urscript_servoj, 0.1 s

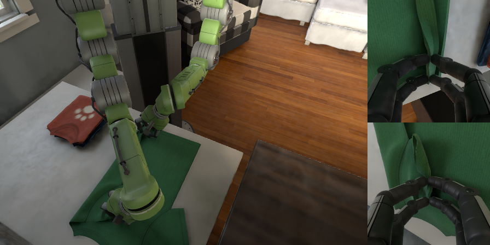R joints -4 18 46 26 101 145 74, 522 -255 783, -33 -36 -87, 58 64 -49, 0, tips 18 -9 144, 18 6 143, -18 8 144, -18 -7 144. L joints -41 -30 56 79 163 131 -132, 245 -107 783, -34 -37 -87, -59 -64 50, 0, tips 18 9 144, 18 -6 143, -18 -7 143, -18 9 144. Torso joints 650. Base. Camera 828 -142 1490, -61 20 -76, 31 95 0
servoj([-0.0652, 0.3147, 0.8090, 0.4561, 1.7640, 2.5244, 1.2977]) # right
rq_move(255) # right
set_thumb([0.018, -0.009, 0.144]) # right
set_index([0.018, 0.006, 0.143]) # right
set_middle([-0.018, 0.008, 0.144]) # right
set_ring([-0.018, -0.007, 0.144]) # right
servoj([-0.7078, -0.5271, 0.9834, 1.3820, 2.8441, 2.2907, -2.3014]) # left
rq_move(255) # left
set_thumb([0.018, 0.009, 0.144]) # left
set_index([0.018, -0.006, 0.143]) # left
set_middle([-0.018, -0.007, 0.143]) # left
set_ring([-0.018, 0.009, 0.144]) # left
set_torso([0.650])
set_base([0.000, 0.000, 0.0000])

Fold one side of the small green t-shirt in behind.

servoj([-0.0490, 0.2555, 0.8451, 0.5303, 1.8164, 2.5116, 1.2933]) # right
set_thumb([0.018, 0.007, 0.137]) # right
set_index([0.018, -0.014, 0.133]) # right
set_middle([-0.018, -0.013, 0.133]) # right
set_ring([-0.018, 0.013, 0.133]) # right
servoj([-0.7486, -0.5409, 1.0099, 1.3918, 2.7616, 2.3031, -2.2830]) # left
set_thumb([0.018, -0.006, 0.137]) # left
set_index([0.018, 0.014, 0.132]) # left
set_middle([-0.018, 0.014, 0.132]) # left
set_ring([-0.018, -0.014, 0.132]) # left
set_base([0.000, 0.000, 0.0001])
